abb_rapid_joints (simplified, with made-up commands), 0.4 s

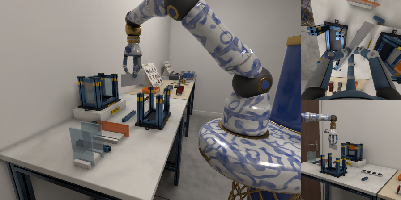R joints 2 45 -76 80 45 87 -25, 419 -348 264, 3 1 -100, 64 -77 1, 8, tips 0 -9 147, 11 7 147, -12 7 147. Torso joints 594. Base. Camera 495 427 355, -20 -94 -28, -98 21 1
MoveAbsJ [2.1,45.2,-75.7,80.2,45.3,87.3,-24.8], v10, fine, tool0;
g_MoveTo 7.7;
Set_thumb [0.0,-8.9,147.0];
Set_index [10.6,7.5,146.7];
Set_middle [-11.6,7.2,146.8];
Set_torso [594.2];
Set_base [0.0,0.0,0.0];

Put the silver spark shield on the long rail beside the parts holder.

MoveAbsJ [11.2,43.6,-69.3,80.0,42.1,83.7,-48.7], v200, fine, tool0;
g_MoveTo 0.0;
Set_thumb [0.0,1.3,141.5];
Set_index [6.8,0.3,143.6];
Set_middle [-8.2,0.3,144.0];
Set_base [0.0,0.2,0.0];
